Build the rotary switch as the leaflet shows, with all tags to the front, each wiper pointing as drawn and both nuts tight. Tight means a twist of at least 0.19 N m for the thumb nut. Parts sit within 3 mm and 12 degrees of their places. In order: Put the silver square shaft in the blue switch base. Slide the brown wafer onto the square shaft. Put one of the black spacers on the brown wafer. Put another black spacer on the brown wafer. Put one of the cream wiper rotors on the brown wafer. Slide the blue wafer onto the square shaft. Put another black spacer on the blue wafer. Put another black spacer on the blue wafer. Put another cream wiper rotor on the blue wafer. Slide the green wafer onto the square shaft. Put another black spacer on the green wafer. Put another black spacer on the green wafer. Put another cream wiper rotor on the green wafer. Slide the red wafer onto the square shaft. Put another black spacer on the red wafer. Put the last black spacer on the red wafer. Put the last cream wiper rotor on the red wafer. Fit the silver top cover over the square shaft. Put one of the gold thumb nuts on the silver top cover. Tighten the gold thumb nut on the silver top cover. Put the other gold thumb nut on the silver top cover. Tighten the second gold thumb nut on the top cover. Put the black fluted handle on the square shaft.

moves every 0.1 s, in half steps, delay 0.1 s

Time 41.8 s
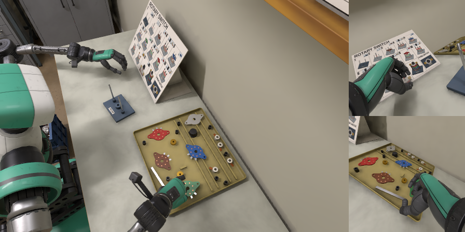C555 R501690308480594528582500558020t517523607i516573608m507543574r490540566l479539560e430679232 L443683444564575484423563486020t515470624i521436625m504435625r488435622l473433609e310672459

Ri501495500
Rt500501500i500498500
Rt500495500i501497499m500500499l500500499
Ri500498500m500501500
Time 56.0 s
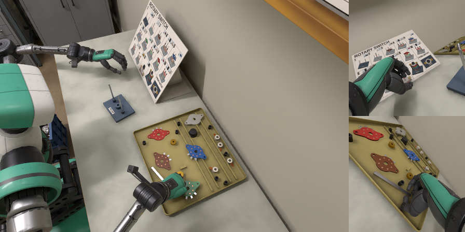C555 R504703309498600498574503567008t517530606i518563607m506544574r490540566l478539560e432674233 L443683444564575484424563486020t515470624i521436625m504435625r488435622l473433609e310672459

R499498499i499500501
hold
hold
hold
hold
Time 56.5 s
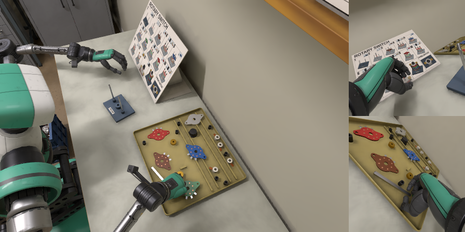C555 R504702309497600498574503567008t517530606i518563608m506544574r490540566l478539560e433674233 L443683444564575484423563486020t515470624i521436625m504435625r488435622l473433609e310672459

R500500500501500499500
R500502500506500494500
R499502499508500491500
R499502499
hold
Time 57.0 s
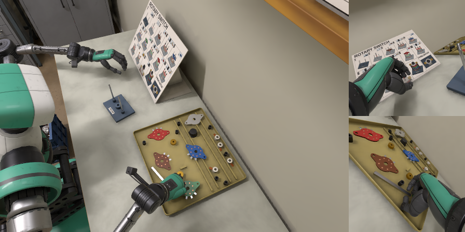C555 R504703309501600501574499567008t517530606i518563608m506544574r490540566l478539560e431678232 L443683444564575484424563486020t515470624i521436625m504435625r488435622l473433609e310672459

hold
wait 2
Rt500504500i500496500
Rt500505500i501495500
R500502500
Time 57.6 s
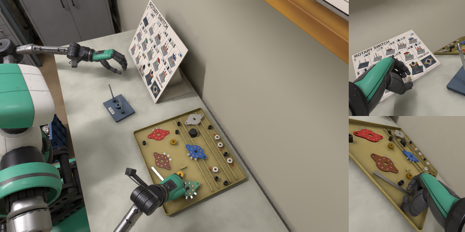C555 R504703309502600502574498567006t517532606i518561608m506544574r490540566l478539560e431678232 L443683444564575484424563486020t515470624i521436625m504435625r488435622l473433609e310672459

Ri501495500
Ri500496500
Rt500501500i500496500
Rt500498500i500499500
Rt500501499i500498499m500500498r500500498l501500498
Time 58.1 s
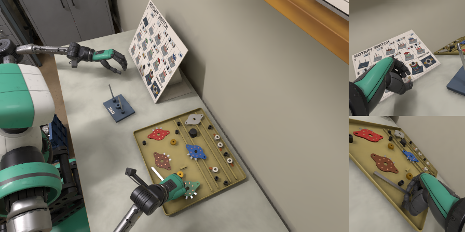C555 R504703309502600502574498567000t517535606i519556608m506544574r490540566l478539560e431678232 L443683444564575484424563486020t515470624i521436625m504435625r488435622l473433609e310672459

Rt501502498m500500497r500500497
Rt501504499i501497499m500500497l501500497
Rm500500497r500500497l501500497
Rt500503499m500500497r500500497
Ri500497499m500500497r500500497l500500498
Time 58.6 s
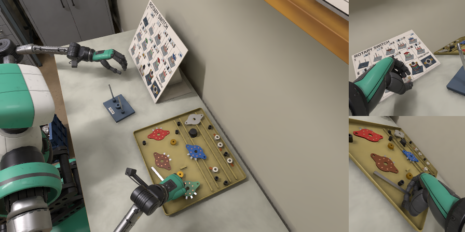C555 R504703309502600502574498567000t518536606i519555607m506544570r490540563l479539556e431678232 L443683444564575484424563486020t515470624i521436625m504435625r488435622l473433609e310672459

Ri500496499m500500497r500500497l500500498
R500502500t500503499m500500497l500500498
Rm500500497r500501498l500501498
hold
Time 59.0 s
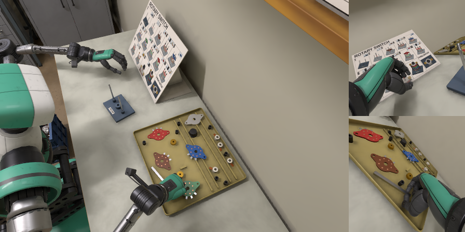C555 R504703309502600502574498567000t518535606i519555607m507544567r490540560l479539554e431678232 L443683444564575484424563486020t515470624i521436625m504435625r488435622l473433609e310672459

hold
Rm500501499r499501499l500501499
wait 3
R500498500
R500492500
R500486500
